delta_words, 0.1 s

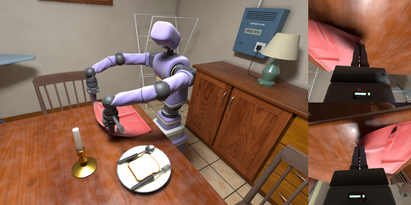R -355 532 894, 4 100 -8, 87 1 50, 2. L -176 532 596, -4 100 8, -86 0 -51, 2. Camera 596, 3 51 86, 100 -6 0

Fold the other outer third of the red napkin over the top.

R up 4 near 1 tipaway 0 close 2 L up 3 near 1 cw 1 close 2
